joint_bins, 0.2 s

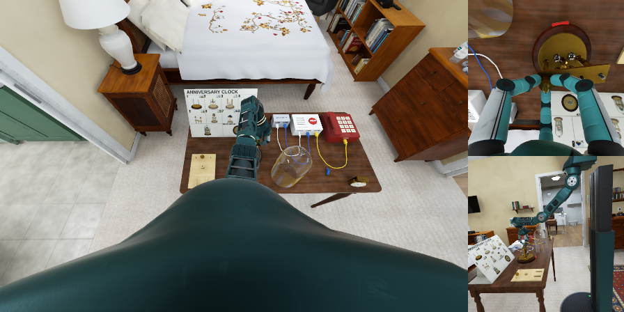R joints 11 42 51 -39 -105 -77, 555 -158 156, 0 0 -100, 50 87 0, 20, tips 0 -18 152, 15 9 152, -16 9 152. Torso joints 782. Base. Head -3 62. Camera 94 -3 877, 46 -2 -89, -5 -100 0

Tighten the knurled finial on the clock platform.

132 149 85 147 115 186 9 128 128 128 128 128 128 128 128 128 128 128 128 128 128 128
